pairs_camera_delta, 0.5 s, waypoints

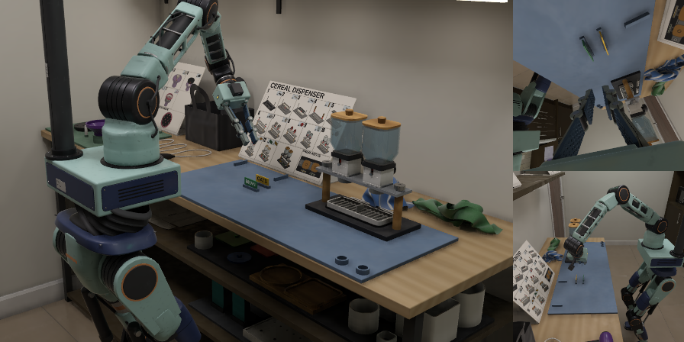R -23 -102 1963, 36 87 -34, 86 -17 48, 20. Base. Camera 669, 1 -95 -30

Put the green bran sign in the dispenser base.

position x=-27 y=+81 z=+54 rotation rx=-17.2 ry=-5.4 rz=-13.0 | base forward=+0 left=+0 turn_left=+0.0
